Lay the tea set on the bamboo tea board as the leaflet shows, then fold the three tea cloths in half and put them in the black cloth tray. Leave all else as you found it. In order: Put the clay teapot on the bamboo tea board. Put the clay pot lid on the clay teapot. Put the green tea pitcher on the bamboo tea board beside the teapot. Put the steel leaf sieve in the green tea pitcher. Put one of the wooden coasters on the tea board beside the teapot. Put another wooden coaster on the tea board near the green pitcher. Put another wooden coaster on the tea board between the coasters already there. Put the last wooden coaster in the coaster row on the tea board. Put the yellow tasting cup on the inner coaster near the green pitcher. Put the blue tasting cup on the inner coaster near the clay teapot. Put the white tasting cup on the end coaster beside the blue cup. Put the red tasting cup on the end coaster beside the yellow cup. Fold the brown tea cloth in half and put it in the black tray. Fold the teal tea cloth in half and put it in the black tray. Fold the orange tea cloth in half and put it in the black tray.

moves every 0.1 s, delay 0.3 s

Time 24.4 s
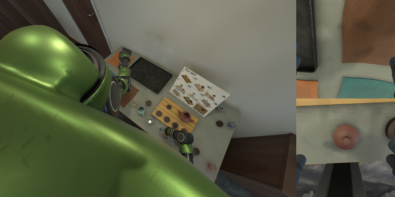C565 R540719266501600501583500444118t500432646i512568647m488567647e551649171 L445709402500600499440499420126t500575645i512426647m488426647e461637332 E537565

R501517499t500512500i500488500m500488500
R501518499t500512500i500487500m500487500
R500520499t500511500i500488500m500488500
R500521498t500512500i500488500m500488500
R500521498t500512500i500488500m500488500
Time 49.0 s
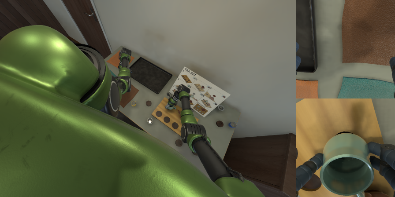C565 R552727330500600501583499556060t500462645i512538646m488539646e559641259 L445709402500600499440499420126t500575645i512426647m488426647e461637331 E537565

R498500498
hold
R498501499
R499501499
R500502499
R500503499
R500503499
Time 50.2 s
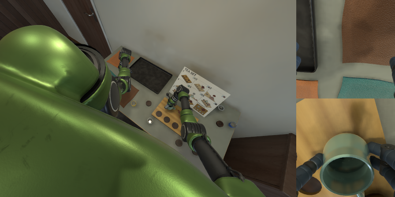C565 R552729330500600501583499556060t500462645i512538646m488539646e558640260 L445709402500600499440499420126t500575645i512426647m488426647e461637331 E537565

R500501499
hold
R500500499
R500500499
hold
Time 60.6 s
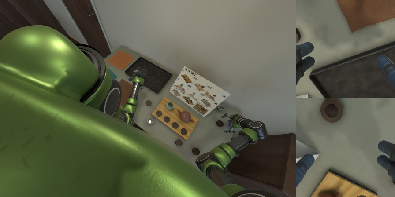C565 R652705284501600500501500400093t500445646i512554647m488554647e577652222 L480704378500600500456500590091t500555645i512446647m488446647e466657278 E537565

Re503519502 L500498500e501520505
R499499499e503521502 Le502522506
Re504522502 Le502523506
Re504523503 Le502524507
Re505524503 Le502525507
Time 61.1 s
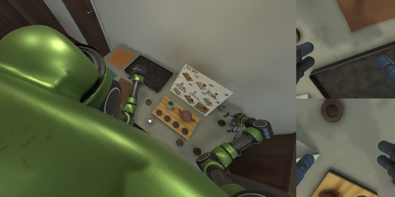C565 R652697284501600500501500400093t500445646i512554647m488554647e578651222 L480697378500600500456500590091t500555645i512446647m488446647e466656279 E537565

Re506524504 Le502526508
Re507524504 Le502526509
Re507524505 Le503526510
Re507524505 Le503526511
Re508524505 Le503526511
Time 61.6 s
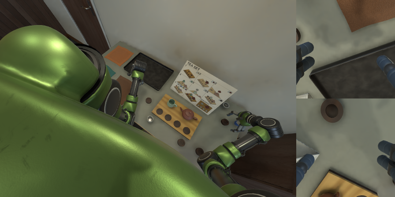C565 R652687284501600500501500400093t500445646i512554647m488554647e579650223 L480686378500600500456500590091t500555645i512446647m488446647e466655282 E537565

Re508523505 Le503526512
Re509523506 Le503525513
Re509522506 Le504525513
Re509522506 L499500499e504524514
Re510522506 Le504524514
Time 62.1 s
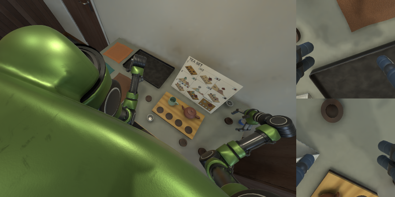C565 R652675284501600500502500400093t500445646i512554647m488554647e582649225 L480675378500600500456500590091t500555645i512446647m488446647e467655286 E537565

Re510521506 Le504524515
Re511521507 Le504523515
R499500499e510519506 Le504521515
Re509515505 Le504517512
Re507512504 L499500499e503513510
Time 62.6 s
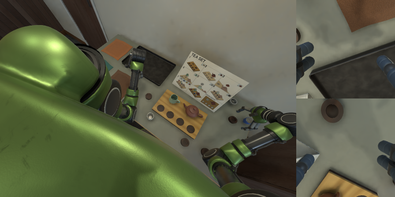C565 R652664284501600500502500400093t500445646i512554647m488554647e586647227 L480664378500600500456500590091t500555645i512446647m488446647e469654291 E537565

Re505509504 Le502510508
hold
hold
Re502502502 Le501503503
hold
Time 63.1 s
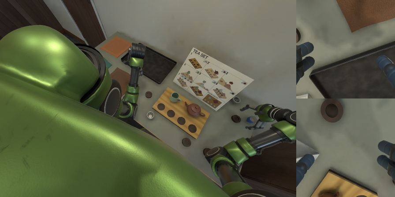C565 R652657284501600500502500400093t500445646i512554647m488554647e589646228 L480656378500600500456500590091t500555645i512446647m488446647e470654296 E537565

hold
hold
hold
R503501503
R507503508t500501500
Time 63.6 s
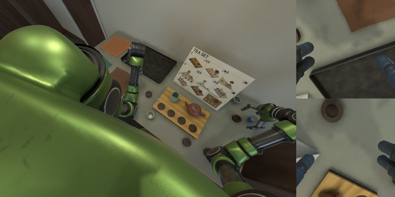C565 R652655284501600500502500400093t500445646i512554647m488554647e589646229 L480655378500600500456500590091t500555645i512446647m488446647e470654297 E537565

R514505517500501500500
R520507526500502500500
R526508533i500499500m500499500
R529510537500503499500i500499500m500499500
R531510539t500505500i500497500m500497500
R531510540500503499500t500501500i500499500m500499500
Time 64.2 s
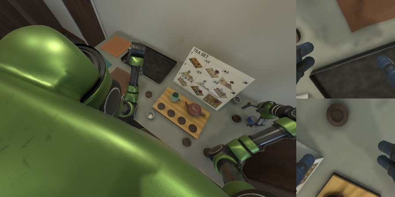C565 R656657289501600500501500400092t500445645i512554647m488554647e592644232 L480655378500600500456500590091t500555645i512446647m488446647e470654297 E537565

R530510540
R528512540500503499500t500499500
R524514541
R520516542501503499500t500501500
R516517542i500499500m500499500
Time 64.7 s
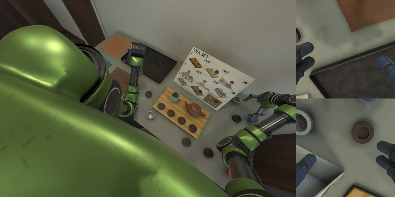C565 R668662305500600499497499400088t500447646i512553647m488553647e601635241 L480655378500600500456500590091t500555645i512446647m488446647e470654297 E537565

R513516539501502499500
R510513531501502499500
R506508522
R503504511
hold
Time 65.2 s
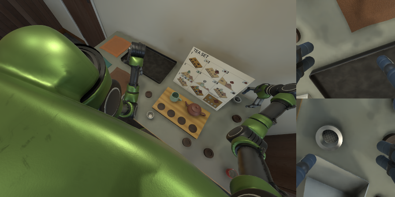C565 R677668323500600499494499400088t500448645i512552647m488552647e609623252 L480655378500600500456500590091t500555645i512446647m488446647e470654296 E537565

hold
R499499500
hold
hold
R499501500
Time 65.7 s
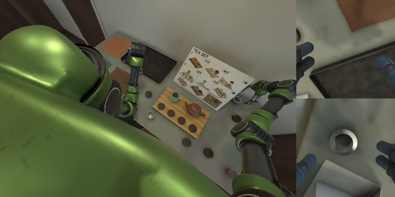C565 R679671328501600499492499400087t500448645i512552647m488552647e611619255 L480655378500600500456500590091t500555645i512446647m488446647e470654296 E537565

R499504501t500501500
R498508501i500499500m500499500
R498513502i500499500m500499500
R499517502t500504500i500497500m500497500
R499520502t500502500
R499521502t500504500i500497500m500497500
R499522501t500501500
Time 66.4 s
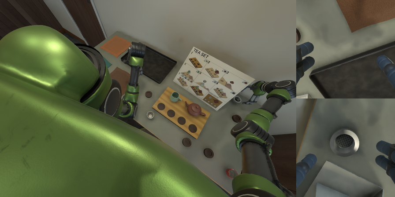C565 R678673329501600499492499400086t500448645i512552647m488552647e610619256 L480655378500600500456500590091t500555645i512446647m488446647e470654296 E537565

R499521500t500505500i500497500m500497500
R499518499t500499500i500499500m500499500
R499513499t500499500
R499508499
hold
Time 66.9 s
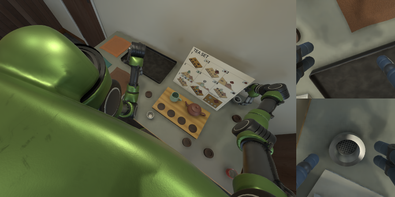C565 R678682330501600499493499400079t500452645i512548647m488548647e611617257 L480655378500600500456500590091t500555645i512446647m488446647e470654296 E537565

hold
hold
R498500498t500504500i500496500m500496500
R498501498t500505500i500495500m500495500
Rt500505500i500495500m500495500
Rt500505500i500495500m500495500
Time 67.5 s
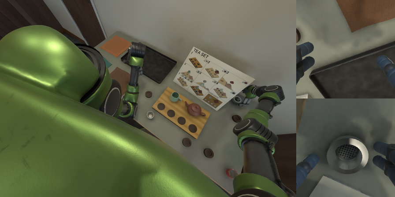C565 R678686330501600499492499400079t500451645i512548647m488548647e612616257 L480655378500600500456500590091t500555645i512446647m488446647e470654296 E537565

Rt500501500i500499500m500499500
Rt500504500i500497500m500497500
Ri500497500m500497500
Rt500504500
Rt500501500
Rt500504500i500497500m500497500
Ri500497500m500497500
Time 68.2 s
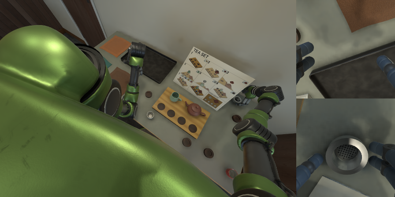C565 R678687330501600499492499400064t500459645i512540647m488540647e611616257 L480655378500600500456500590091t500555645i512446647m488446647e470654296 E537565

Rt500505500i500495500m500495500
Rt500505500i500495500m500495500
Rt500505500i500495500m500495500
Rt500501500i500499500m500499500
Rt500504499i500497499m500497499
Rt500508498i500494499m500494499
Rt500511498i500492499m500492499
Rt500510498
Rt500510498i500491499m500491499
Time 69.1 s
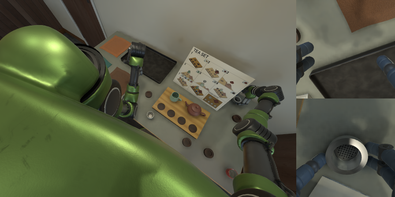C565 R678687330501600499492499400053t500465646i512535647m488535647e611616257 L480655378500600500456500590091t500555645i512446647m488446647e470654296 E537565

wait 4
R499498498
hold
hold
hold
R499495498
R499491498
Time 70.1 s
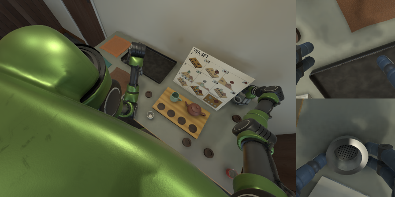C565 R678687330501600499492499400051t500466645i512534647m488535647e611617257 L480655378500600500456500590091t500555645i512446647m488446647e470654296 E537565

R499482497
R499475494
R497469488500499500500
R494467481500498500500
R491469473500496500500
R488472468500495500500
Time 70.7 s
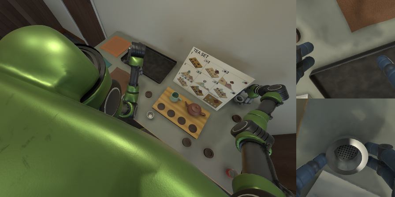C565 R678681329501600499493500400051t500466645i512534647m488535647e610618255 L480655377500600500456500590091t500555645i512446647m488446647e470654296 E537565

R486475463500494501500
R483477461499493501500
R480479461499493501500
R477481462499493500500
R472484465500493500500
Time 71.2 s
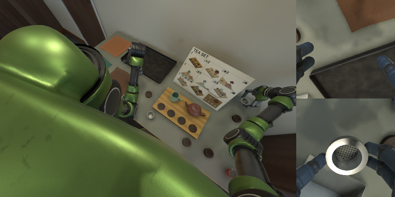C565 R674669317502600500499500400051t500466645i512534647m488535647e606628248 L480655378500600500456500590091t500555645i512446647m488446647e470654296 E537565

R469486467500492501500
R467487468500492501500
R467487469499492501500
R470489471499493501500
R473490475499494501500
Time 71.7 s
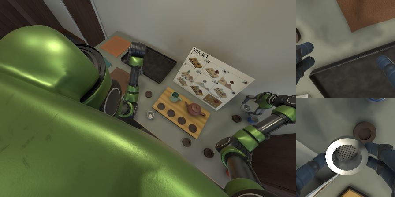C565 R664662303502600500509500400051t500466645i512534647m488535647e599637239 L480655378500600500456500590091t500555645i512446647m488446647e470654297 E537565

R480492481
R486494487
R492497493500499500500
R496498497500499500500
hold
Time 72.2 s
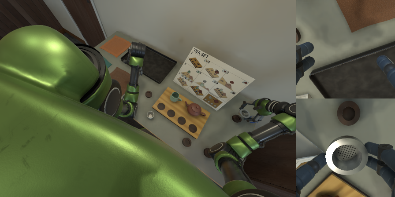C565 R653658292502600500517500402051t500466645i512534647m488535647e593644233 L480655378500600500456500590091t500555645i512446647m488446647e470654297 E537565

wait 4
R500500500
hold
hold
hold
L500500499
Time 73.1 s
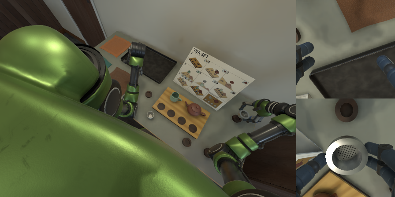C565 R652657291501600500518499402051t500466645i512534647m488535647e592644233 L480655378500600500456500590091t500555645i512446647m488446647e470654297 E537565

hold
R499500499e499496499 Le500496497
Re498493499 Le499493495
Re496490498 L499500500e498489492
Re495487497 Le498487490
Re494485496 Le497484489
Re494482496 Le497481487
Re493480496 Le497479486
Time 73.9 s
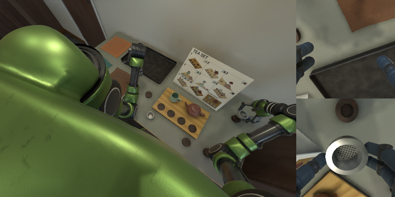C565 R652660291501600500518499402051t500466645i512534647m488535647e591645232 L480657378500600500456500590091t500555645i512446647m488446647e470654295 E537565

Re493478496 Le497477486
Re493477495 Le497476486
Re493477496 Le497475486
Re494476496 Le497475487
Re494476496 Le497475488
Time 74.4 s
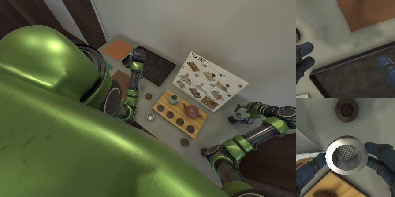C565 R652669291501600500518499402051t500466645i512534647m488535647e588647230 L480666378500600500456500590091t500555645i512446647m488446647e469655290 E537565

Re495476497 Le497475489
Re496478497 Le498477490
Re497480498 Le498479492
Re498483498 L500499499e499482494
Re498485499 Le499485495
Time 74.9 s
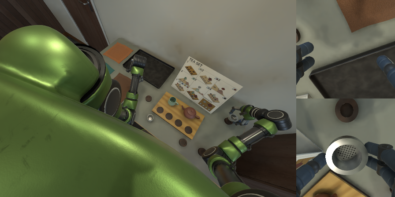C565 R652680291501600500518499402051t500466645i512534647m488535647e585648228 L480678378500600500456500590091t500555645i512446647m488446647e467656285 E537565

R499498499
Re500492500 L499498499e500492498
hold
hold
hold
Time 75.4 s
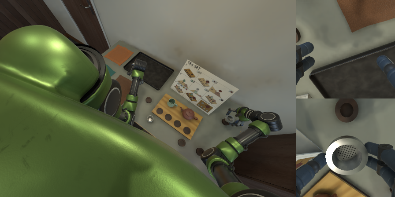C565 R652688291501600500518499402051t500466645i512534647m488535647e584649227 L480686378500600500456500590091t500555645i512446647m488446647e467656282 E537565

hold
R496498500500499500500
R492497501
R483496502500498500500
R474495503500497500500
R464494504500495500500
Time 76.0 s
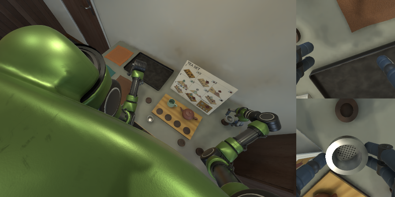C565 R651689291501600500519499402051t500466645i512534647m488535647e583649227 L480686378500600500456500590091t500555645i512446647m488446647e466656282 E537565

R456493505500494500500
R452493506500493500500
R450493507500493501500
R449492507500493501500
R449492507500493501500
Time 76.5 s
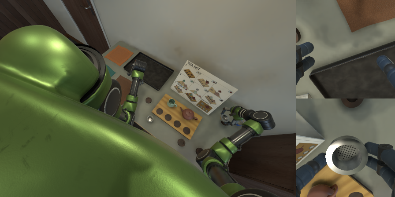C565 R642687293502600500523499403051t500466645i512534647m488535647e577652225 L480686378500600500456500590091t500555645i512446647m488446647e466656282 E537565

R450492507500493500500
R451493507500493500500
R451494509500494500500
R452496512500494501500
R453498517501495501500
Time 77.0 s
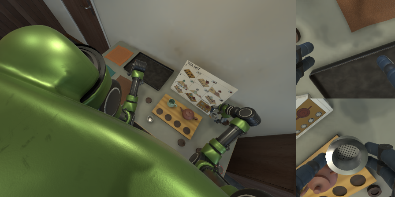C565 R620684296501600500533499406051t500466645i512534647m488535647e567655221 L480686378500600500456500590091t500555645i512446647m488446647e467656282 E537565

R454499521
R455500524500497501500
R457501526
R457501526500498500500
R456501525501498500500
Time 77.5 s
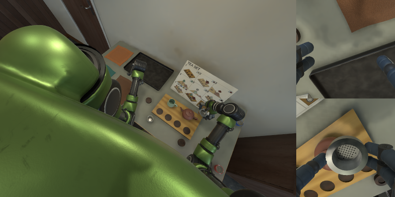C565 R600683302501600500541499409051t500466645i512534647m488535647e561656219 L480686378500600500456500590091t500555645i512446647m488446647e467656282 E537565

R455499525
R455499525501498501500
R455499525
R455500525500498500500
R456501525
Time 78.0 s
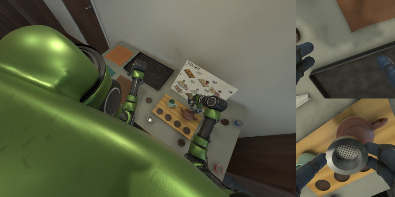C565 R582684313502600500543499410051t500466645i512534647m488535647e558656221 L480686378500600500456500590091t500555645i512446647m488446647e467656282 E537565

R457503525501498500500
R461508524
R465513522
R473519517
R481521512
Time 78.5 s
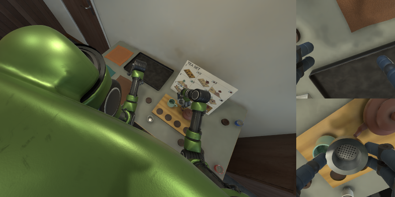C565 R563684324502600499545499411051t500466645i512534647m488535647e556655227 L480686378500600500456500590091t500555645i512446647m488446647e467656282 E537565

R488519506
R493514503
hold
R499503499
hold
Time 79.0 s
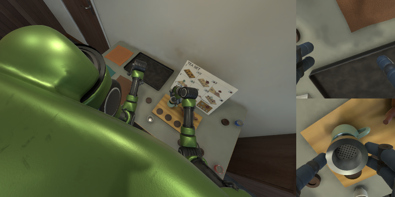C565 R552691331501600500546499411051t500466645i512534647m488535647e554654231 L480686378500600500456500590091t500555645i512446647m488446647e467656282 E537565

hold
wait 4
R501499498
hold
hold
hold
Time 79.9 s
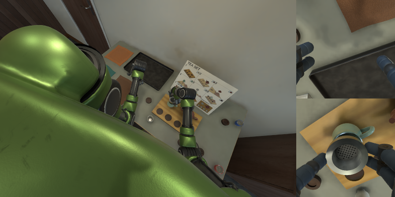C565 R552694332501600500546500411051t500466645i512534647m488535647e554654231 L480686378500600500456500590091t500555645i512446647m488446647e467656282 E537565

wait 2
R501500498
R501501498t500509499m500491498
R502502498
R501503499
R501503499
R500504499
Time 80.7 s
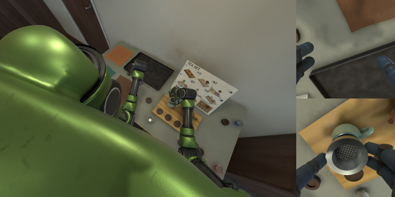C565 R552694331501600500546500411051t500466645i512534647m488535646e554654230 L480686378500600500456500590091t500555645i512446647m488446647e467656282 E537565

R500504498
R500504498
R500504498
R500503499
R500503499
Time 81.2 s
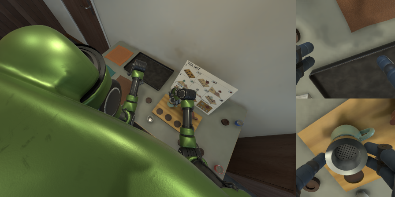C565 R552696331501600500546500411051t500466645i512534647m488534646e554654230 L480686378500600500456500590091t500555645i512446647m488446647e467656282 E537565

R500503499
R500504499
R500504499
R500503499
R500503499
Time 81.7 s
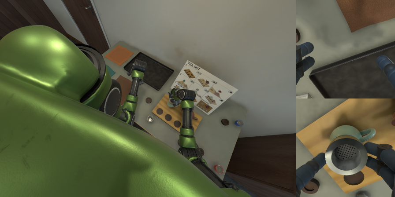C565 R552697331501600500546500411051t500466645i512534647m488534646e554654230 L480686378500600500456500590091t500555645i512446647m488446647e467656282 E537565

R500502499
R500502499
hold
R500501499
R500501499
